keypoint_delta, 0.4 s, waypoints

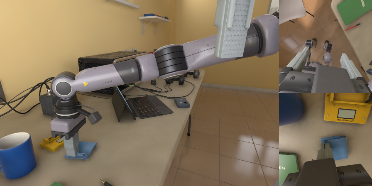R -209 322 406, -7 100 0, 17 2 99, 2. L 106 8 114, 0 100 0, -34 0 94, 94. Camera 1095, -1 33 95, 100 2 0

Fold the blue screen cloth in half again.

R500502500496500486501500514
